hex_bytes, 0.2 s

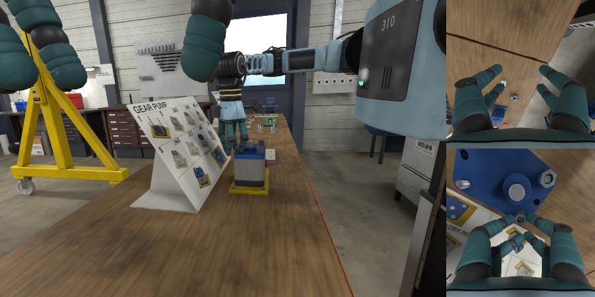R 19 169 595, 0 100 0, 34 0 -94, 15, tips 17 -16 130, 19 16 131, -19 13 133, -19 -1 126. L -47 -16 110, 0 100 0, 100 0 7, 57, tips 18 37 131, 19 -36 131, -19 -37 131, -19 37 131. Base. Camera 294, -1 27 96, 100 5 0

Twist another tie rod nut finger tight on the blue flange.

8087FA762800800800AAC80D79F80980086B80480084E7FD80076A8257FC7FF8018008008007AB800800800800800800800800800800800800800800800
